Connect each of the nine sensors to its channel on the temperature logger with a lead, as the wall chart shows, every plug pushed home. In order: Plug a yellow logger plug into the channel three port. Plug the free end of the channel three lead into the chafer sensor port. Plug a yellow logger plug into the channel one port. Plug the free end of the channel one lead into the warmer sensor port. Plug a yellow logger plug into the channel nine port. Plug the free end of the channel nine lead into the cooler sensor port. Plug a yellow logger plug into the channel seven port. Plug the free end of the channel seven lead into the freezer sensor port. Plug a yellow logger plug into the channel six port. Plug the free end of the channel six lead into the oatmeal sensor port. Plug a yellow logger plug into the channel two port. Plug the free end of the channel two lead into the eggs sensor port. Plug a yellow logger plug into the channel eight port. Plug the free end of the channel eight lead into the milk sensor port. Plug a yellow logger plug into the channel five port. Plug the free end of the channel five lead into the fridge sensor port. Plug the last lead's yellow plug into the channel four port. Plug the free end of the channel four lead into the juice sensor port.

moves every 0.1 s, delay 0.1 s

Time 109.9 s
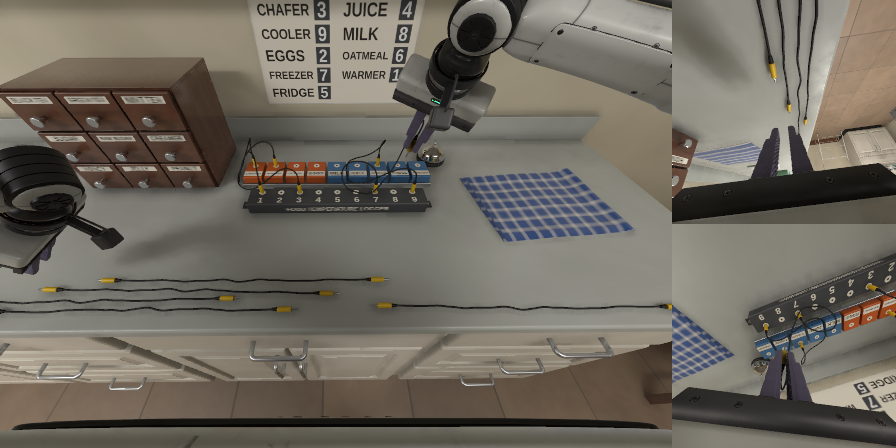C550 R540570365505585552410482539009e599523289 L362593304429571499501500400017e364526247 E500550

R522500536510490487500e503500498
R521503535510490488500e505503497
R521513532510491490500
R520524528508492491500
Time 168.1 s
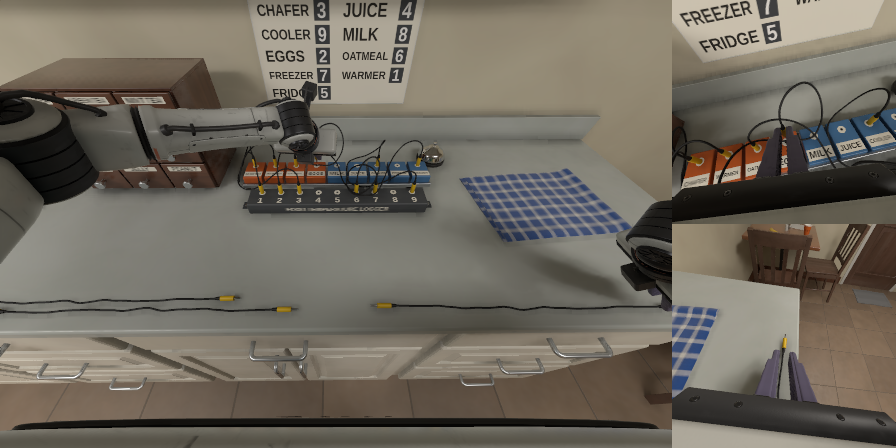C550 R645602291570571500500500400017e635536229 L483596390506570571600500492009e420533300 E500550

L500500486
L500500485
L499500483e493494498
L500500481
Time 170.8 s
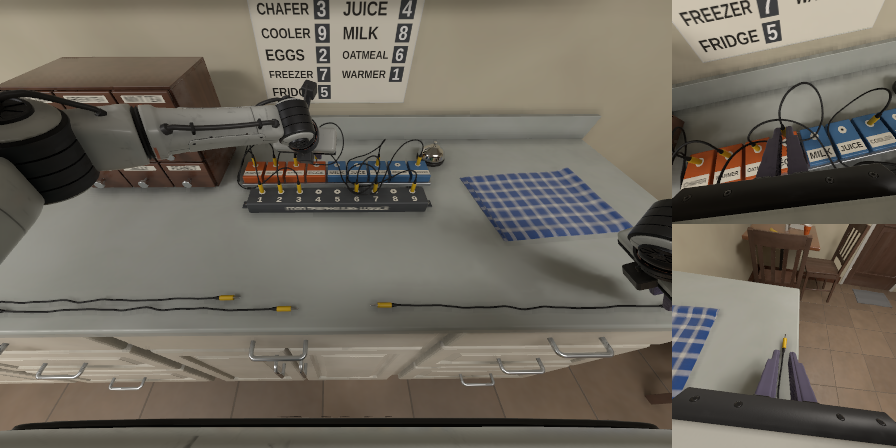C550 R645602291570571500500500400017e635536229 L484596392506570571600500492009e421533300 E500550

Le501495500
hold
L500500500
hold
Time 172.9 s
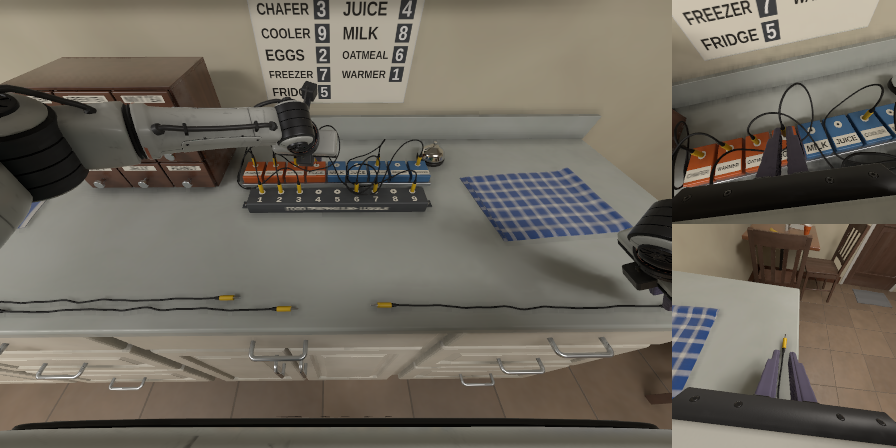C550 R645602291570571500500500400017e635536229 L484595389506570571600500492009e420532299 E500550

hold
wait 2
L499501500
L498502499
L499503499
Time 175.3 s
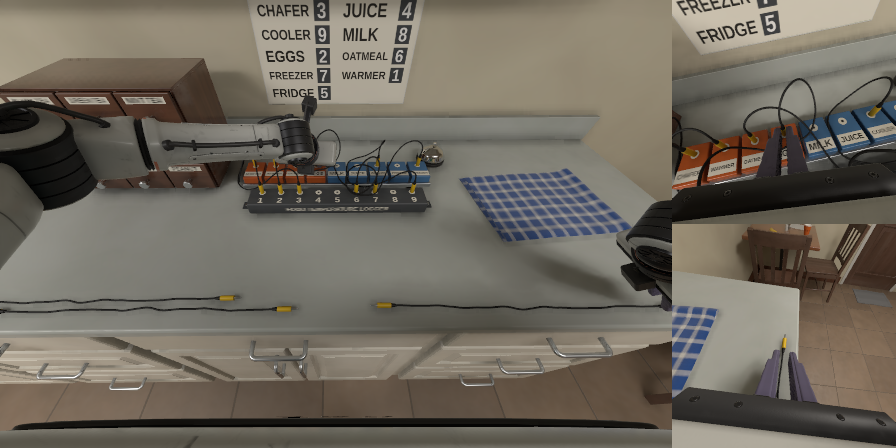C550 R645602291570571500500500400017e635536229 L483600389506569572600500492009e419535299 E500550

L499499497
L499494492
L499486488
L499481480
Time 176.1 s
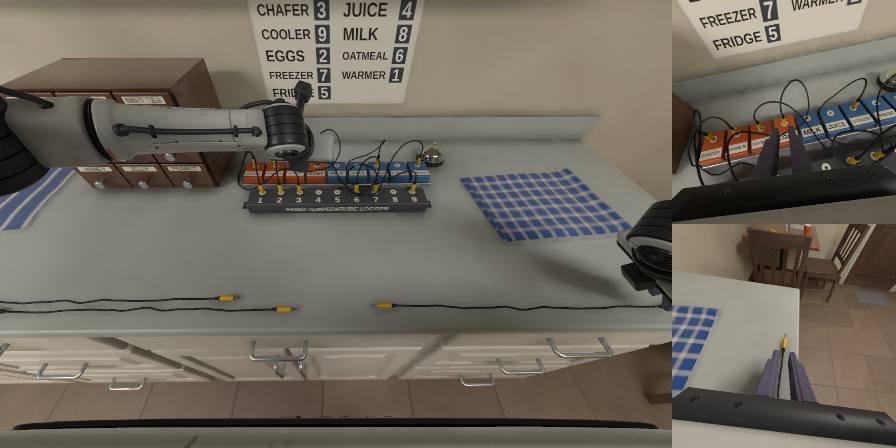C550 R645602291570571500500500400017e635536229 L482585372506570571600501491017e410524296 E500550

L488468462491507508500
L475476464490509510500
L463486466490509511500e471482480
L454496470489509511500e467488477
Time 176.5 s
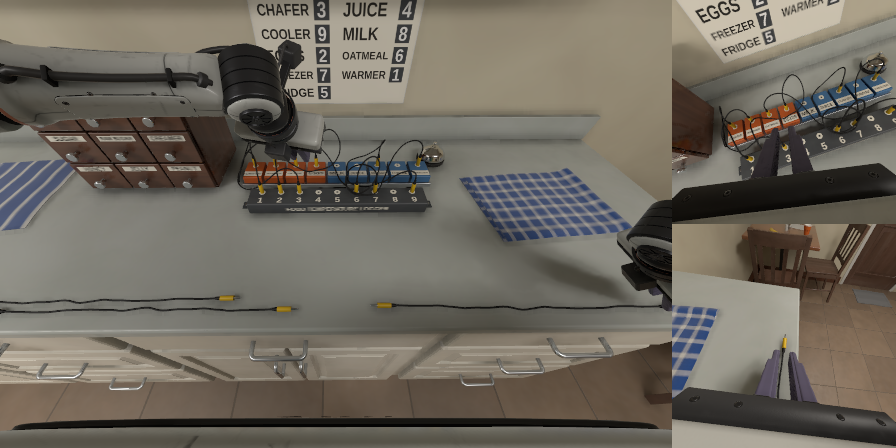C550 R645602291570571500500500400017e635536229 L472574356503579561597513478017e399515289 E500550

L450503474489509511500e466495475
L449506477489510511500e468500475
L450506479489510511500e472501476
L451507480489509511500
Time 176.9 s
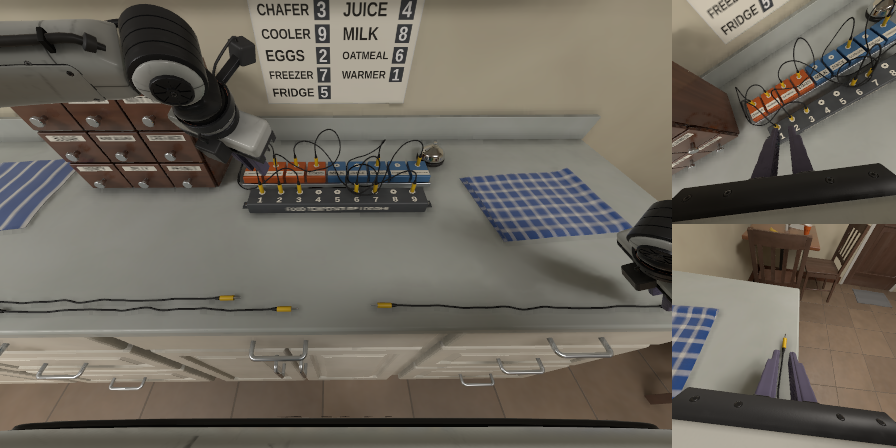C550 R645602291570571500500500400017e635536229 L453575347499587550590522463017e385514278 E500550

L451509480489509511500
L450509479490509511500
L449508479490509511500
L449507478490509511500e482504476
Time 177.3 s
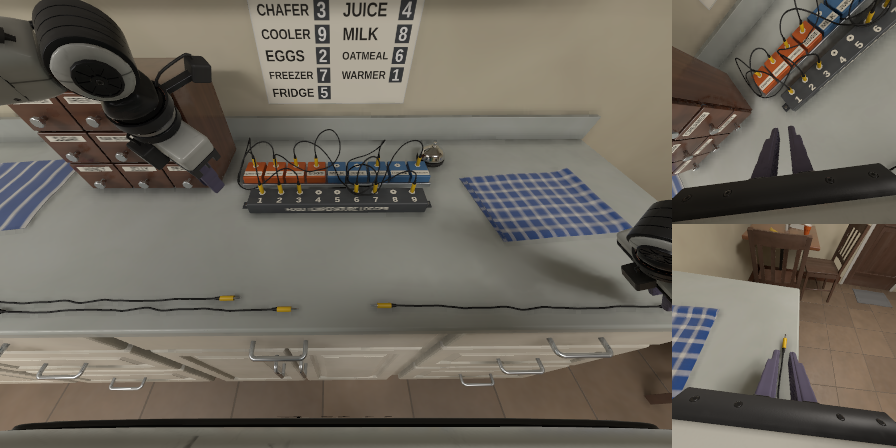C550 R645602291570571500500501400017e635536229 L428579337489593535578530445017e375517267 E500550

L449506478490509511500e484503476
L448506478490509511500
L447507478489509511500
L448507478489509511500
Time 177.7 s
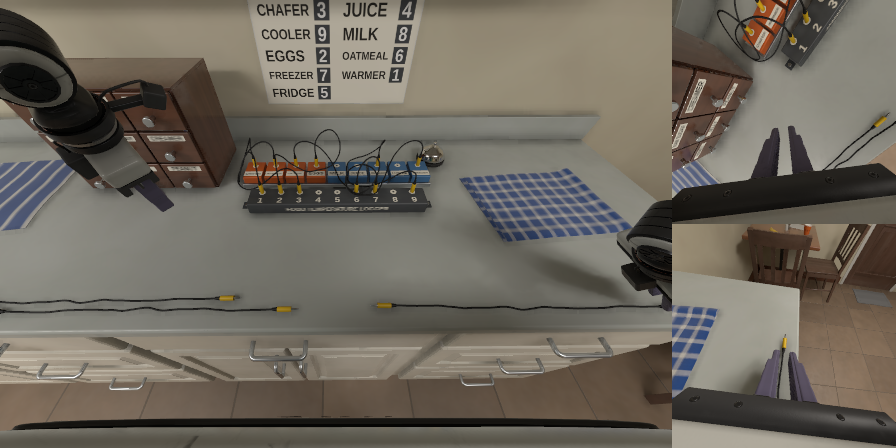C550 R645602291570571500500501400017e635536229 L408582328480595525566531432017e368520256 E500550

L449506478490509511500
L449505478490509511500
L450505479490509511500
L449506479490509511500
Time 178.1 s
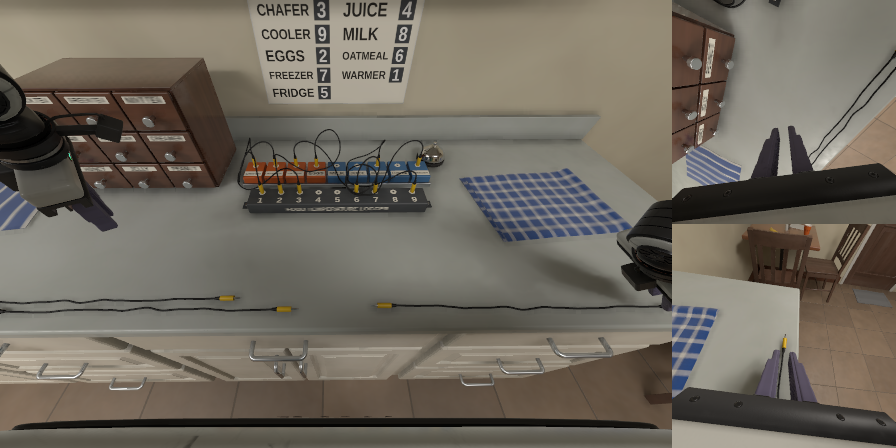C550 R645602291570571500500500400017e635536229 L383585317466593512548528417017e364525246 E500550

L448506478490509512500
L449507478490509511500
L450507478490510511500
L450506477490510511500
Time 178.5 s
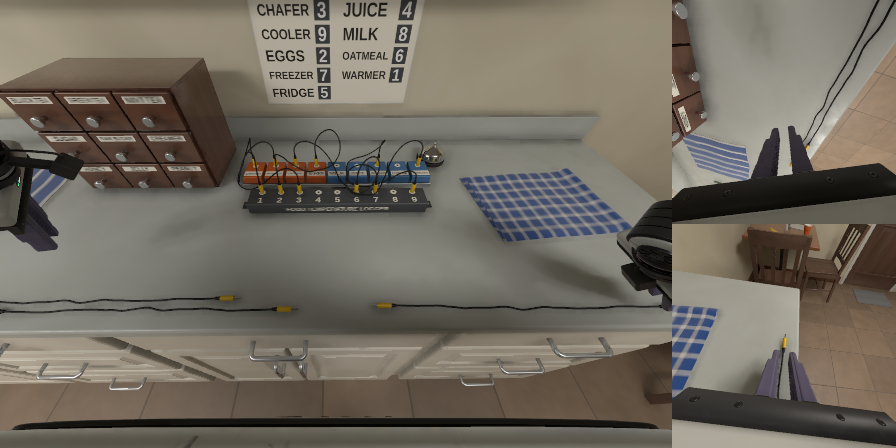C550 R645602291570571500500500400017e635536229 L360588307453588504531521408017e361531236 E500550

L450506477491509511500
L449507477491509511500
L450508478490509511500
L455511481491509510500e501511480
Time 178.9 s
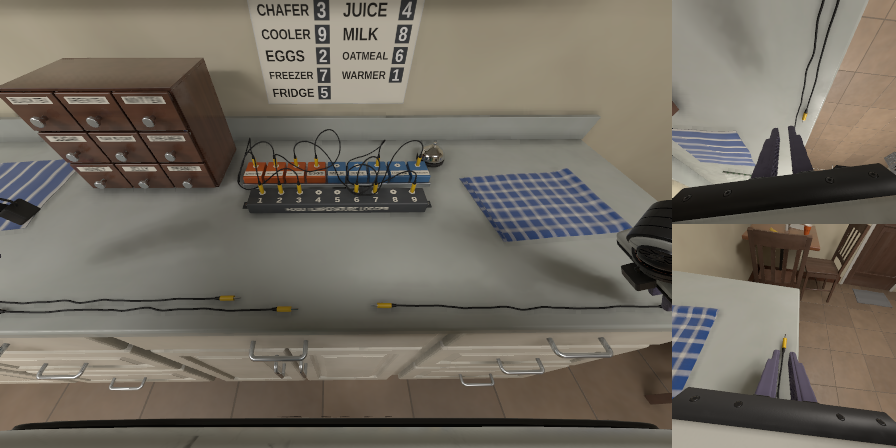C550 R645602291570571500500501400017e635536229 L340590298441581500517513402017e360536225 E500550

L461513486492508509500e502510483
L469515490494506508500
L477517493495505506500
L486518496496504504500
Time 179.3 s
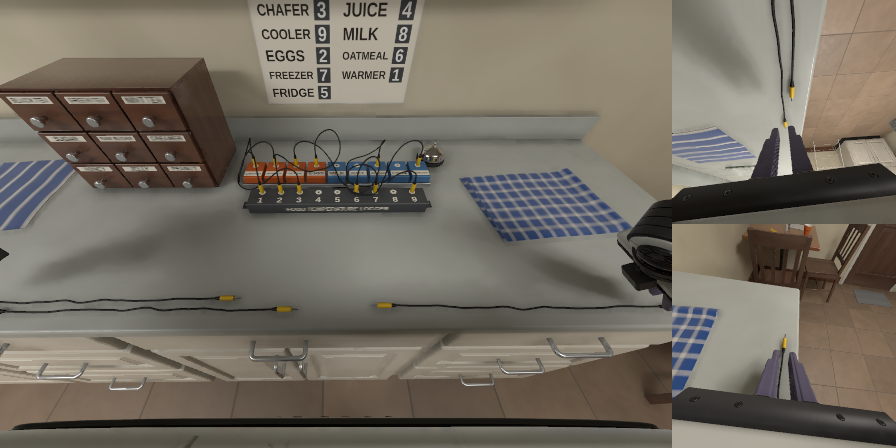C550 R645602291570571500500501400017e635536229 L323598292431572498505501400017e360539220 E500550

L493515499499502503500
L497508500500501501500
hold
L500500500500500500500
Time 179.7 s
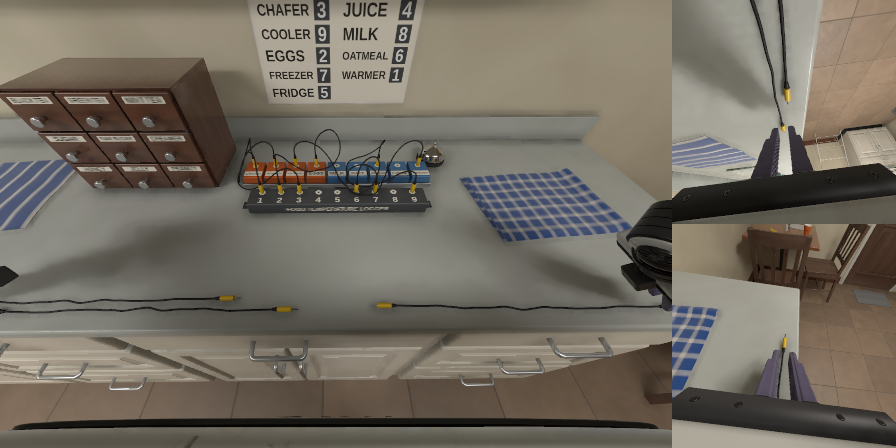C550 R645602291570571500500500400017e635536229 L321602292429571498502500400017e360539220 E500550

hold
hold
L490503501
L478507501500501500500
L474512501
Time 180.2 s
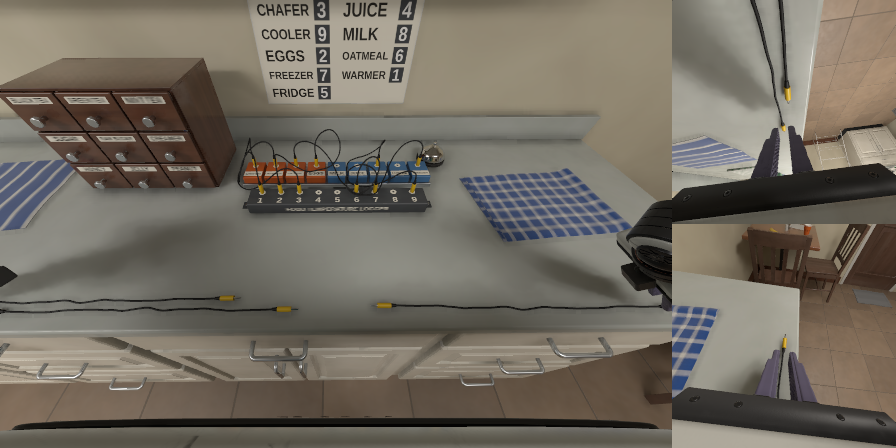C550 R645602291570571500500500400017e635536229 L317603292429571499502500400017e360539220 E500550

L476515501500501500500
L484515501
L491513501
L497508500
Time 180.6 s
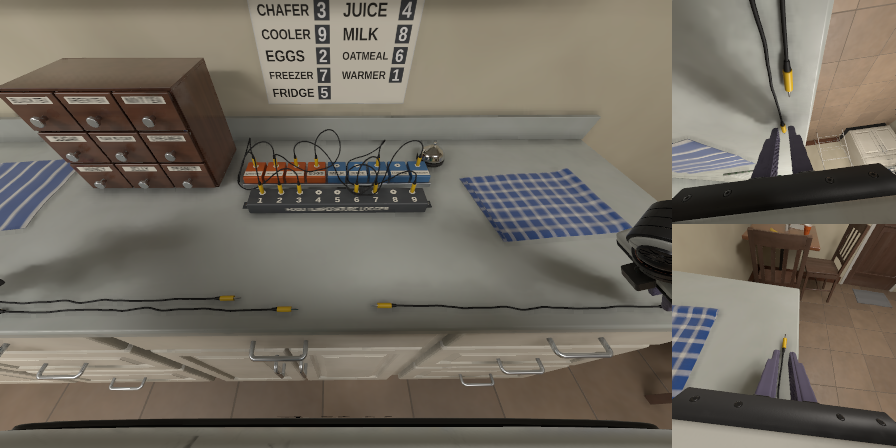C550 R645602291570571500500500400017e635536229 L309609293429571499501500400017e360538222 E500550

hold
hold
L500502500500500500483
hold
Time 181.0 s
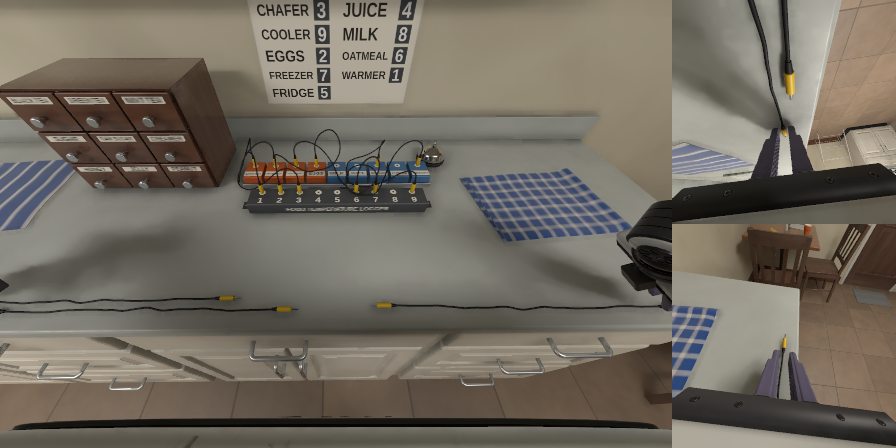C550 R645602291570571500500501400017e635536229 L309610293429570499501500400017e360538222 E500550

hold
L500502500500500499500
hold
hold
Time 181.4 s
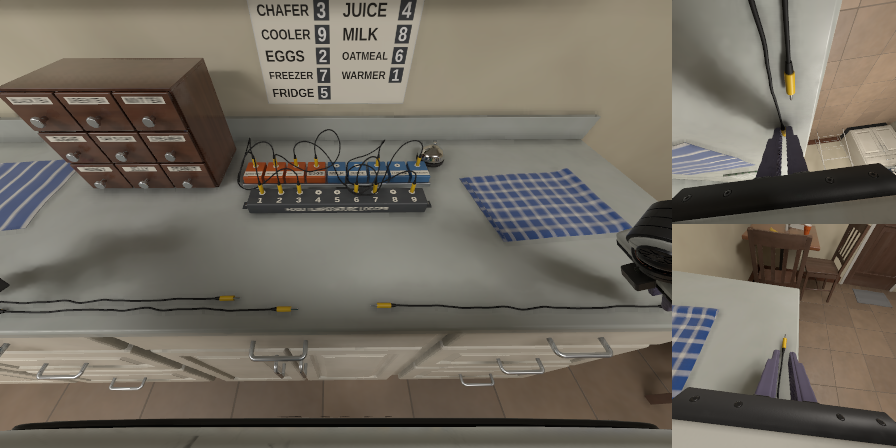C550 R645602291570571500500501400017e635536229 L309610293429570499501500400009e360538222 E500550

L500491496500500499500
L500479493501499498500
L504467492503498496500
L511461493503497494500
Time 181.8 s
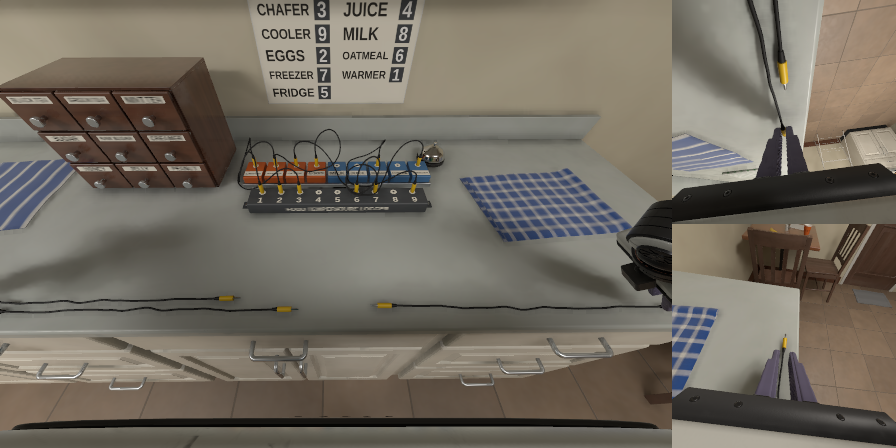C550 R645602291570571500500500400017e635536229 L310601290431573500502502400009e360539216 E500550

L525462499503496492500
L537467505504495492500
L545474512504495492500
L550481517504495491500
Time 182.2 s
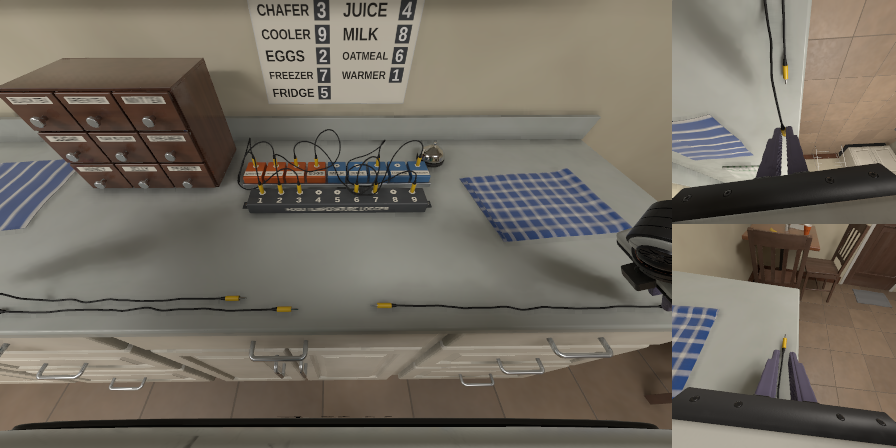C550 R645602291570571500500501400017e635536229 L324587292441580501509508401009e360539216 E500550

L552487520504494490500
L551491520505494490500
L552493521505495490500
L553494521505495490500
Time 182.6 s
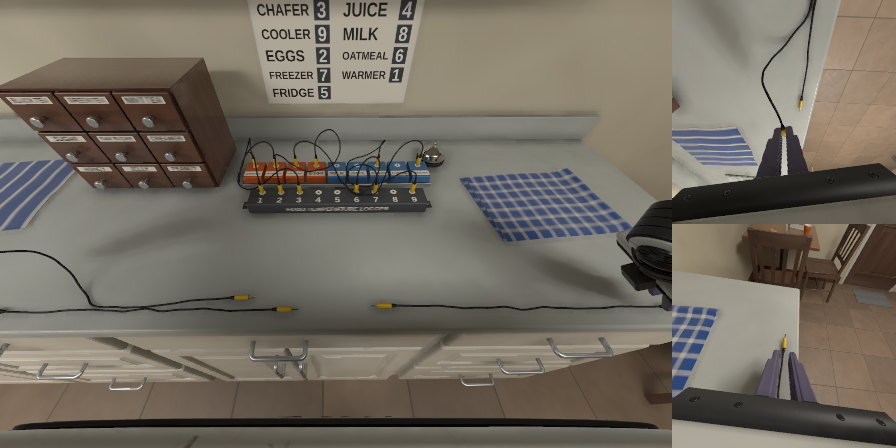C550 R645602291570571500500500400017e635536229 L349582302454589504520514403009e360535227 E500550

L554494520505495490500
L554494518504495490500
L555493518505495490500e505485524
L555493518505496490500e506483524
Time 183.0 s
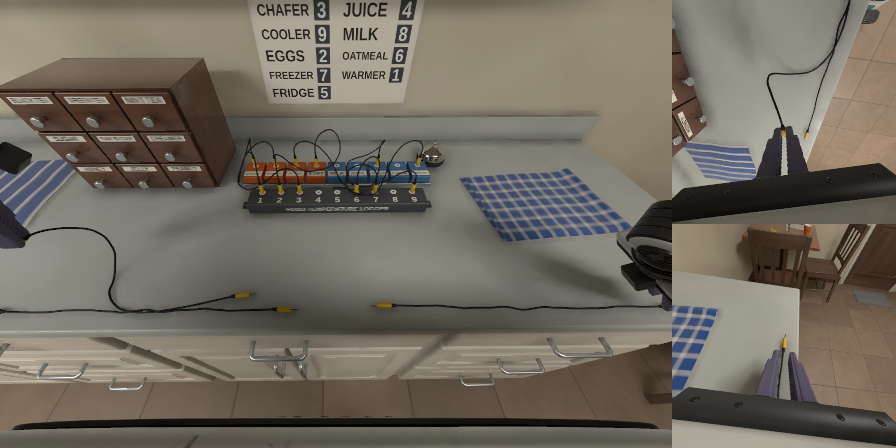C550 R645602291570571500500500400017e635536229 L370579309465593507528517406009e361529238 E500550

L554492518505496489500
L553493519505495489500
L553493520505495490500
L553493520505495490500
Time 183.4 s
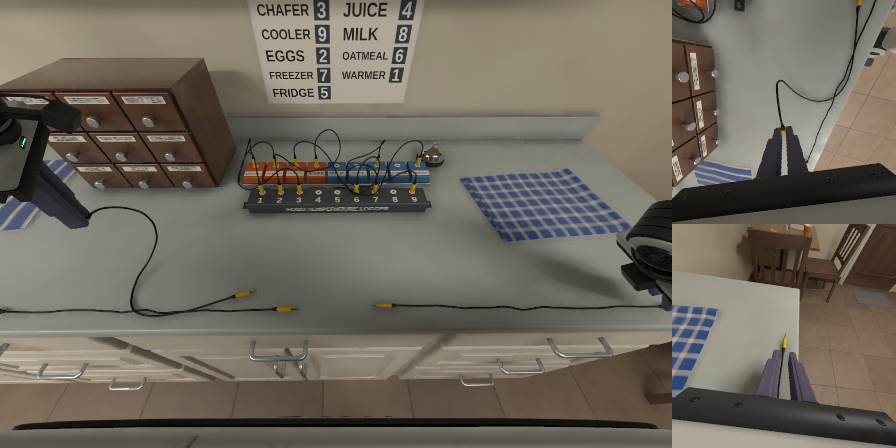C550 R645602291570571500500500400017e635536229 L394576317478597512537519409009e365523249 E500550

L552492519506495489500e511486521
L552491519506495489500
L553492518506495490500
L553494518505495490500
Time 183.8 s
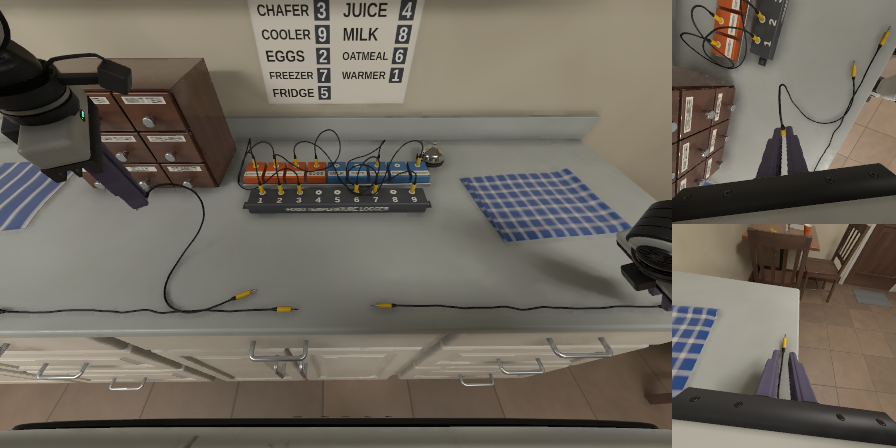C550 R645602291570571500500500400017e635536229 L420572326493598519549520415009e371518260 E500550

L553495519505496490500
L554495520506496489500e518492523
L555497519506495490500e519492522
L555497518506495490500e520494522
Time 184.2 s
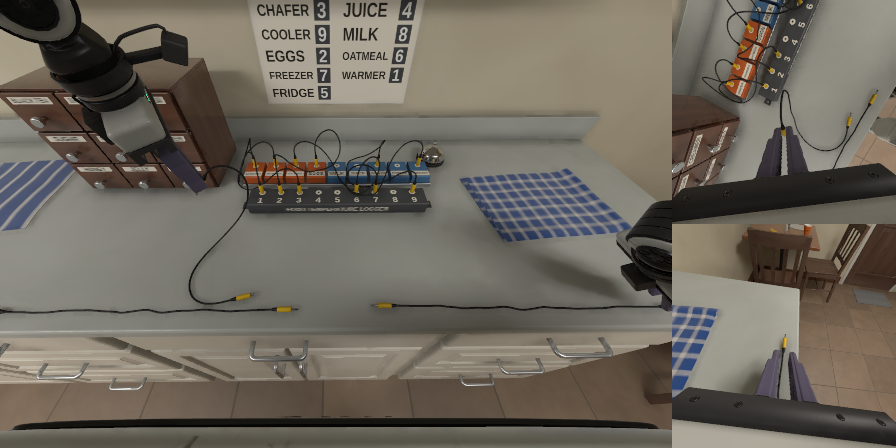C550 R645602291570571500500500400017e635536229 L444570334506596527558519421009e379514271 E500550

L554498517506495490500e520496521
L553497517506495489500
L554498517506496489500
L554498518506496490500
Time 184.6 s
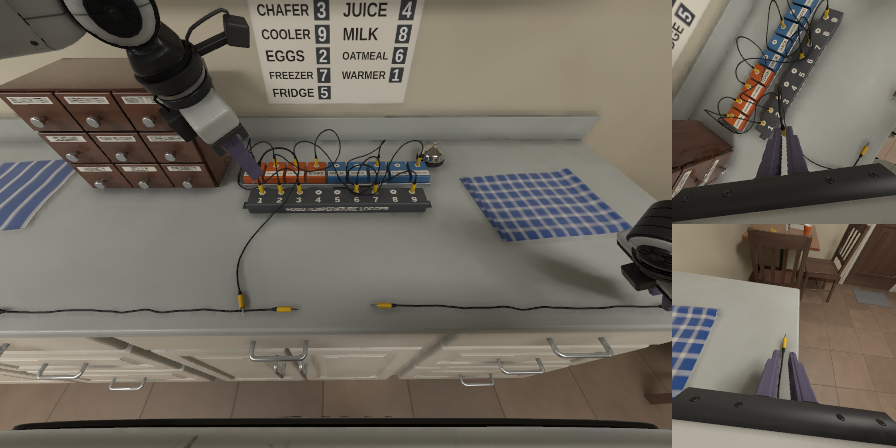C550 R645602291570571500500500400017e635536229 L468570342518592535566515427009e389513281 E500550

L554498518506495490500e528498520
L553498518506495490500e529498519
L552498517506495490500e529501518
L552499517506495490500e530503517
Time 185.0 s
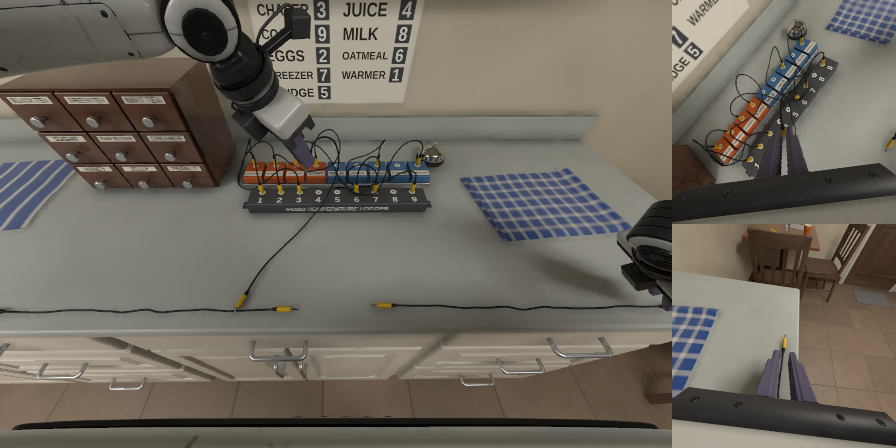C550 R645602291570571500500501400017e635536229 L489569348527586543573511432009e402513290 E500550

L552500518506495490500e532505516
L553500517506495490500e534506515
L554500517507495490500e537507514
L554502517507495490500e538508512
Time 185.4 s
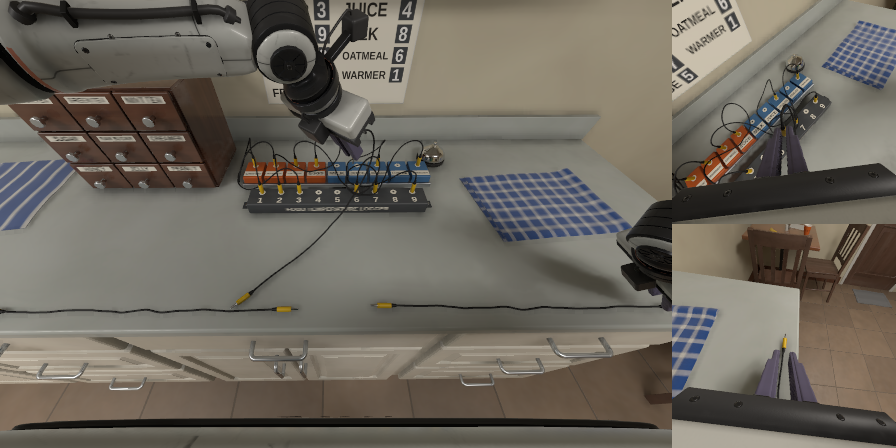C550 R645602291570571500500500400017e635536229 L513569355535578552579505439009e418515297 E500550

L549512516506496491500e538514511
L542523514504497493500e534519509
L528532510503498496500
L515536506
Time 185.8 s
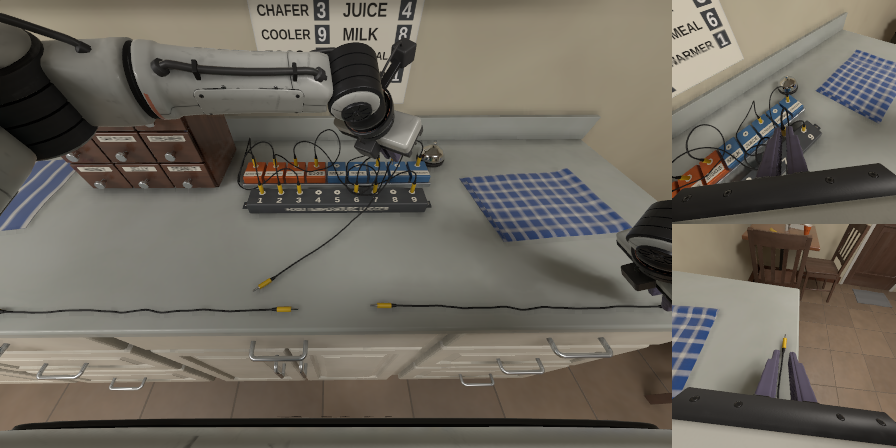C550 R645602291570571500500500400017e635536229 L531578361540571558582500443009e433522300 E500550

L507535503
L503531502
L501524501
L500518501e501507500
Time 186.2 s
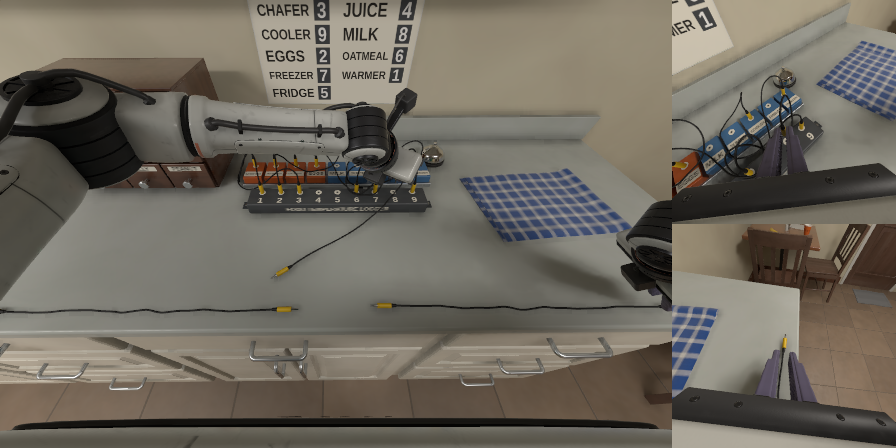C550 R645602291570571500500500400017e635536229 L534593362540571558582500443009e436531301 E500550

L500511500
L499505500
L499503500
L499502501
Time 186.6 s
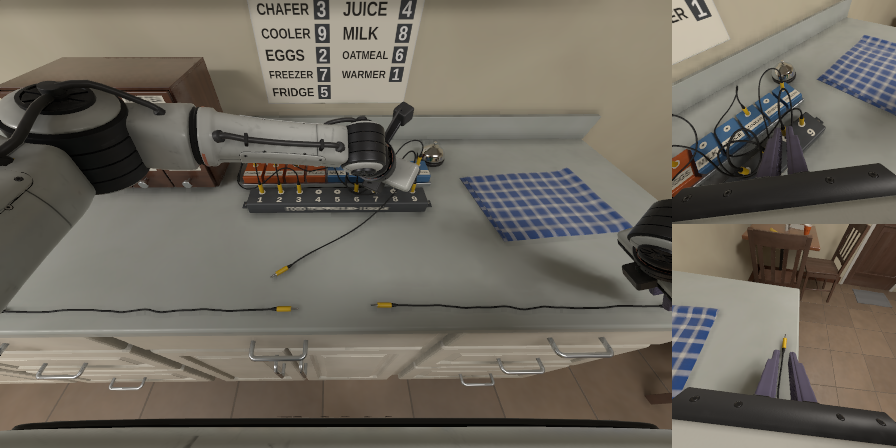C550 R645602291570571500500500400017e635536229 L534595362540571558582500443009e436531302 E500550

hold
hold
hold
hold
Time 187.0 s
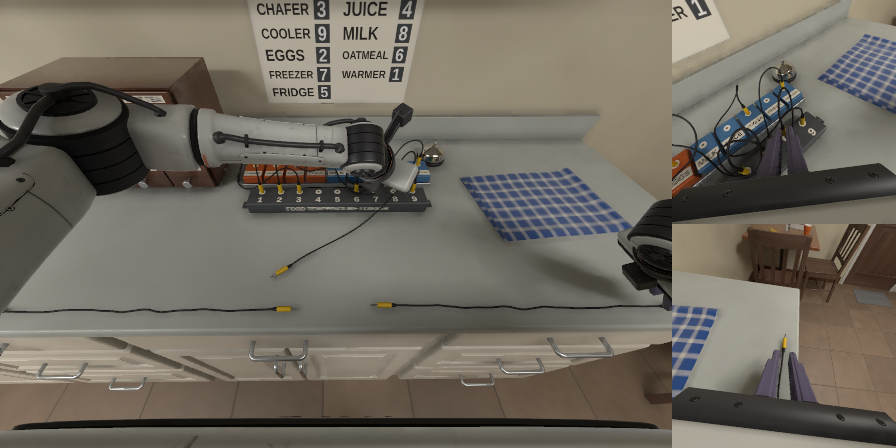C550 R645602291570571500500500400017e635536229 L534595362540571558582500443009e436531302 E500550

hold
L501501500
L501503500
L501505500
L501505500
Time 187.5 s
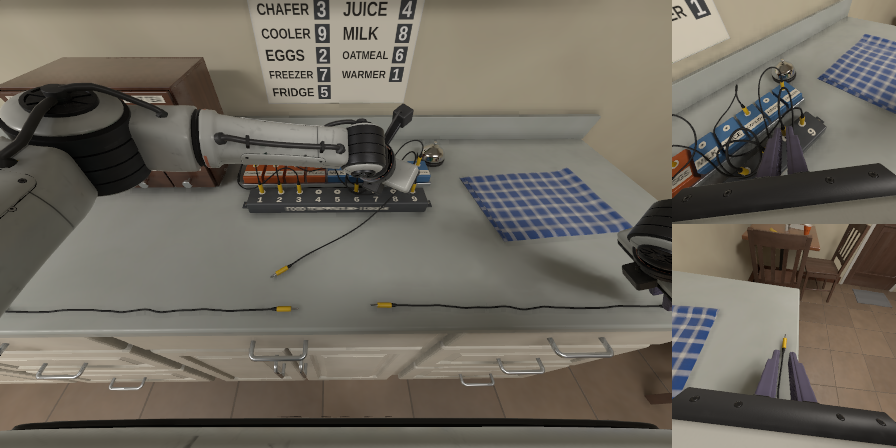C550 R645602291570571500500500400017e635536229 L534596362540571558582500443009e437532302 E500550

L501505499
L501505499
L501504499
hold
